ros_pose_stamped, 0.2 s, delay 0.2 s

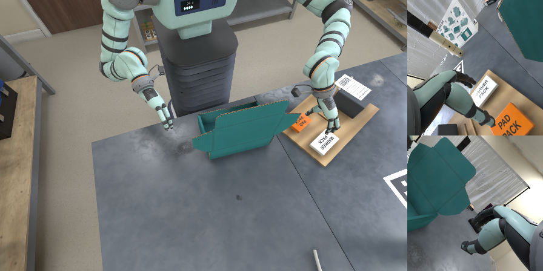R 444 -237 933, 46 8 -88, 87 17 47, 40, tips 12 13 104, 18 66 105, 3 65 105. L 577 258 861, -4 7 -100, -96 -29 2, 76, tips 13 5 105, 18 -84 105, 4 -84 105. Base. Camera 811 -233 1483, -45 14 -88, 33 94 -2
right_pose: {position: {x: 0.4441, y: -0.2369, z: 0.9326}, orientation: {x: 0.617, y: 0.749, z: 0.184, w: 0.158}}
right_gripper: {position: 0.0401}
right_thumb: {thumb_x: 0.0124, thumb_y: 0.0129, thumb_z: 0.1043}
right_index: {index_x: 0.0181, index_y: 0.0660, index_z: 0.1052}
right_middle: {middle_x: 0.0035, middle_y: 0.0653, middle_z: 0.1055}
left_pose: {position: {x: 0.5770, y: 0.2579, z: 0.8610}, orientation: {x: -0.801, y: 0.597, z: 0.038, w: 0.016}}
left_gripper: {position: 0.0765}
left_thumb: {thumb_x: 0.0127, thumb_y: 0.0053, thumb_z: 0.1046}
left_index: {index_x: 0.0179, index_y: -0.0835, index_z: 0.1054}
left_middle: {middle_x: 0.0036, middle_y: -0.0839, middle_z: 0.1050}
base: {forward: 0.0000, left: 0.0000, turn_left: 0.000}

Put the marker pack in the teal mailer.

right_gripper: {position: 0.0405}
right_thumb: {thumb_x: 0.0118, thumb_y: 0.0131, thumb_z: 0.1042}
right_index: {index_x: 0.0180, index_y: 0.0664, index_z: 0.1051}
right_middle: {middle_x: 0.0035, middle_y: 0.0654, middle_z: 0.1050}
left_pose: {position: {x: 0.6198, y: 0.2872, z: 0.8400}, orientation: {x: -0.825, y: 0.564, z: 0.033, w: 0.019}}
left_thumb: {thumb_x: 0.0127, thumb_y: 0.0055, thumb_z: 0.1045}
left_middle: {middle_x: 0.0036, middle_y: -0.0841, middle_z: 0.1055}
base: {forward: 0.0000, left: 0.0001, turn_left: 0.000}
